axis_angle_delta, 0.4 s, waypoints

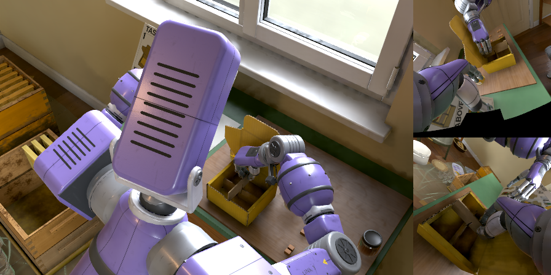R 475 121 93, 17 4 -98, -29 96 -1, 0, tips 15 41 124, 21 55 125, 4 52 125, -13 50 121. L 458 341 143, 0 0 -100, -41 91 0, 73, tips 15 -3 124, 21 -90 125, 4 -91 125, -12 -91 122. Base. Camera -141 -379 1071, 47 51 -72, 74 -67 0

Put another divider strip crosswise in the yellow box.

right position: 0.0 -0.1 -1.3; thumb: -0.2 1.4 -0.5; index: 0.0 -0.8 -0.3; middle: 0.0 -0.4 -0.2; ring: 0.1 -0.1 0.0
left gripper: 7.3; thumb: 0.0 0.1 0.1; index: 0.0 0.0 0.0; middle: 0.0 0.1 0.0; ring: 0.0 0.0 0.0
